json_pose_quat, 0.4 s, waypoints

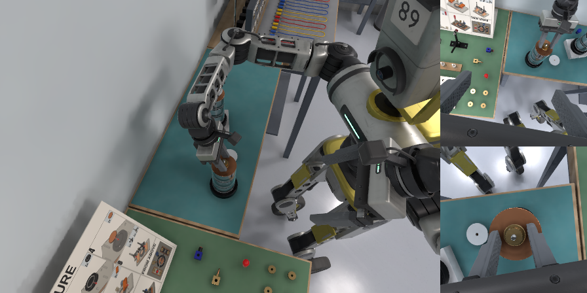R 419 -62 173, -32 13 -94, 39 92 0, 36. L 291 170 426, 50 -32 -80, -54 -84 0, 110. Base. Camera 511 325 867, -11 -53 -84, -98 21 -1
{"right": {"position": [0.419, -0.062, 0.173], "rotation": [0.175, -0.195, -0.965, -0.034], "gripper": 0.036}, "left": {"position": [0.291, 0.170, 0.426], "rotation": [0.088, 0.912, -0.267, 0.300], "gripper": 0.110}, "base": [0.000, 0.000, 0.000]}

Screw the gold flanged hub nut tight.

{"right": {"position": [0.419, -0.060, 0.172], "rotation": [0.010, -0.198, -0.980, -0.001]}, "left": {"rotation": [0.087, 0.912, -0.266, 0.299]}}
